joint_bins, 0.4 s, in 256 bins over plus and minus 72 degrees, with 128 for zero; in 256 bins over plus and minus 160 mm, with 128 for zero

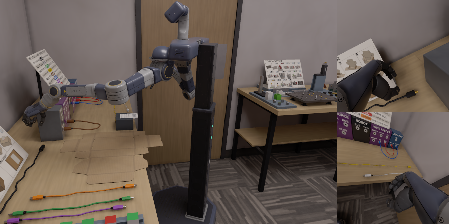R joints 95 30 -61 123 50 -96 4, 379 -331 172, 2 21 -98, 100 -9 0, 28, tips 15 25 124, 24 68 125, 6 69 125, -10 40 66, -21 39 60. L joints 65 79 -89 58 70 -40 34, 640 519 163, 23 -14 -96, -84 -52 -13, 28, tips 15 -25 124, 24 -68 125, 6 -69 125, -10 -40 66, -21 -39 60. Torso joints 652. Base. Camera -341 1410 667, 29 -89 -35, -95 -31 2

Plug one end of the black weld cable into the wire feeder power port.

128 128 128 128 128 128 128 76 128 128 128 128 128 128 128 128 128 128 128 128 128 128 128 126 118 125 121 123 138 126 75 128 128 128 128 128 128 128 128 128 128 128 128 128 128 128 128 128 128 128
